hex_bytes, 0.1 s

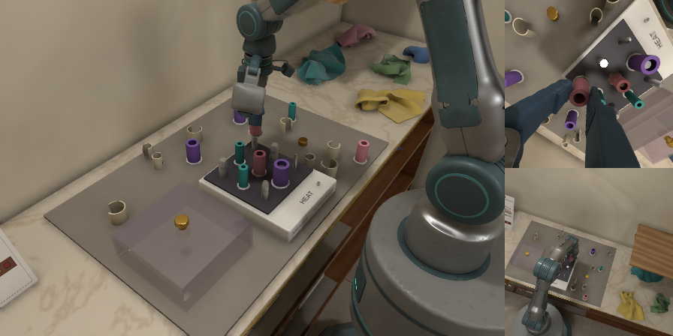R 14 557 841, -2 100 -2, -13 -2 -99, 29. Camera 727, 1 65 76, 100 -1 0

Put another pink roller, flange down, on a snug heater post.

8097F9886800800800FE1
